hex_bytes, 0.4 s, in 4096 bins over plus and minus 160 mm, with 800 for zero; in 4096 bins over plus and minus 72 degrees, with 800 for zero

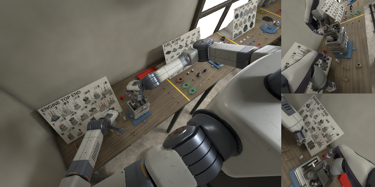R -47 726 447, 0 100 0, -89 0 45, 0, tips 23 39 124, 23 62 125, 7 44 74, -10 40 66, -21 39 60. L -151 780 296, -1 100 0, -22 0 -98, 81, tips 15 2 124, 24 -95 125, 6 -95 125, -10 -40 66, -22 -39 59. Base. Camera 950, 0 84 54, 100 0 0

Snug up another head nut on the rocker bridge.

7F77FA80C7FD7FF92BFFF800800800800800800800800800800800800800800800800800800800800800268800800800800800800800800800800800800800800800800800800
